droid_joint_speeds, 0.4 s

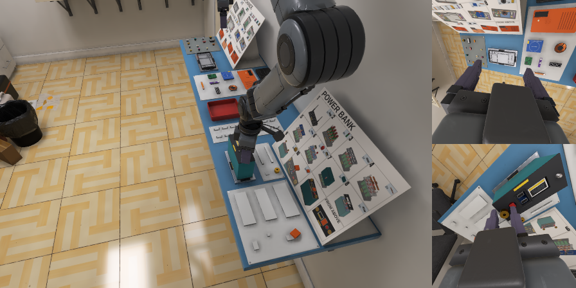R joints -27 64 -55 111 -6 -43 -57, 47 -324 947, 0 0 -100, 69 73 0, 28. L joints -24 29 -12 125 5 -90 -7, 325 329 1114, 20 30 -93, -41 -84 -35, 94. Torso joints 757. Base. Camera -316 -783 1622, 32 60 -73, 88 -48 0

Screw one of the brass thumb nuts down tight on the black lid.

[0.20, 0.05, -0.25, 0.01, 0.03, 0.00, -1.17, 0.70, 0.00, 0.00, 0.00, 0.00, 0.00, 0.00, 0.00, 0.00, 0.000, 0.000, 0.000, 0.000]
